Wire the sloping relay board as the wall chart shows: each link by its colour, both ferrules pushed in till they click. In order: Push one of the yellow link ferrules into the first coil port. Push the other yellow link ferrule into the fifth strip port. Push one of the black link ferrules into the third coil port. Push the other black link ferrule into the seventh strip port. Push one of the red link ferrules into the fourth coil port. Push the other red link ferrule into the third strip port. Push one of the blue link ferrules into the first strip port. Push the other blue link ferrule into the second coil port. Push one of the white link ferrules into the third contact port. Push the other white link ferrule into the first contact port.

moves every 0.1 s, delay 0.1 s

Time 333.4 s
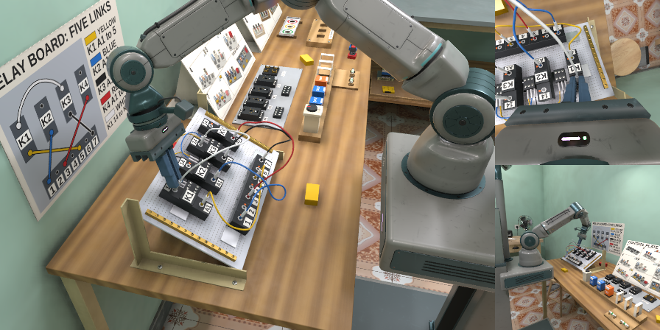C540 R461645402525595481461492408005e521562450

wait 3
R501499499
R502498499
hold
hold
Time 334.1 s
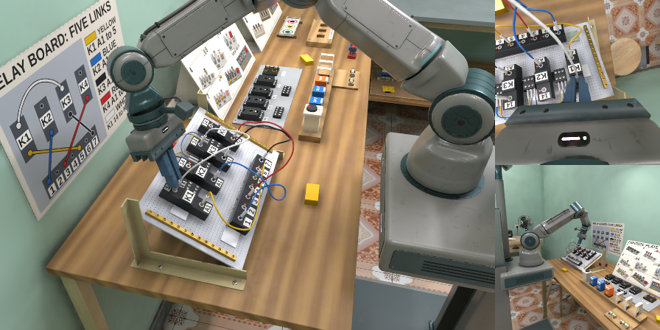C540 R461644402525595481461492408005e522561450

hold
R501499500
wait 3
R500500500
hold
hold
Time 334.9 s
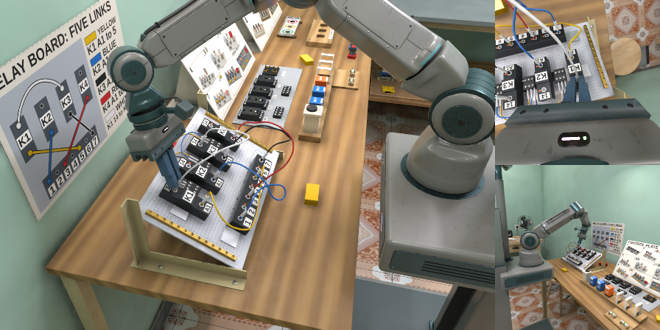C540 R461644402524595481461492408005e522561450

hold
R501500500500500500514
R501500500500500500512
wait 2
R499497500
